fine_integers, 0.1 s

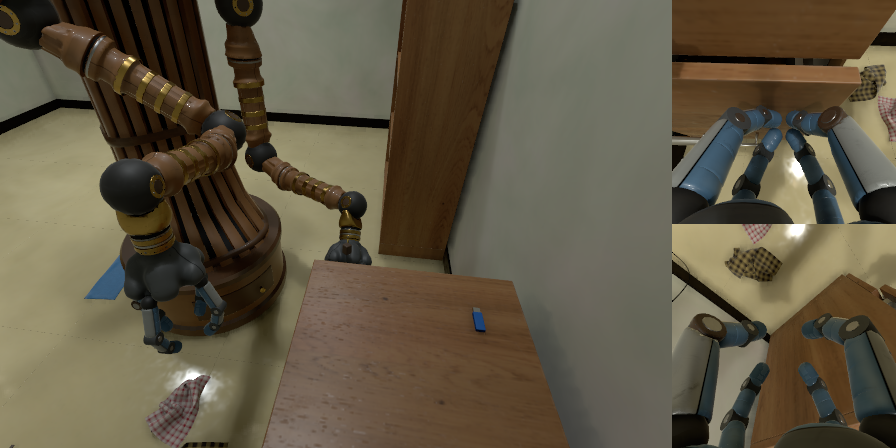R 660 -199 269, 15 -3 -99, 70 71 9, 65, tips 0 -43 179, 43 0 179, 0 42 179, -43 0 179. L 681 160 74, 55 -52 -65, -15 -83 54, 14, tips 0 17 179, 17 0 179, 0 -17 179, -17 0 179. Camera 1134 -210 817, -63 47 -62, 60 80 1
65972,-19899,26937,11488,27583,470,6548,0,-4277,17872,4301,14,17892,21,4231,17884,-4255,-3,17886,68098,16017,7398,24158,389,8006,1424,0,1715,17892,1724,-22,17857,8,-1669,17882,-1680,2,17871

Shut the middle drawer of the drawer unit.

65974,-19903,26934,11491,27583,470,6580,0,-4276,17876,4268,6,17882,21,4263,17894,-4281,-3,17931,68450,15618,7399,24157,402,8012,1648,0,1948,18001,1696,-34,17842,5,-1702,17898,-1693,-13,17889
